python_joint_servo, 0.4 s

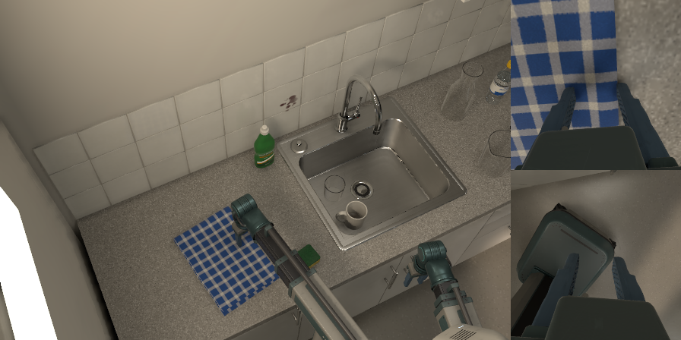R joints -30 3 17 0 -90 0, 414 39 926, 0 0 -100, 50 -87 0, 36. L joints 53 58 94 0 -90 1, 383 613 926, 0 0 -100, 81 -59 0, 44. Torso joints 675. Camera -387 295 2710, 50 18 -85, 33 -95 -1
right.servo_j([-0.518, 0.003, 0.017, 0.004, -1.574, -0.003])
right.gripper.move(0.036)
left.servo_j([0.926, 0.058, 0.094, 0.000, -1.567, 0.018])
left.gripper.move(0.044)
torso.move(0.675)

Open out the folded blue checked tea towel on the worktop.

left.servo_j([0.927, 0.058, 0.094, 0.004, -1.566, 0.017])
torso.move(0.696)
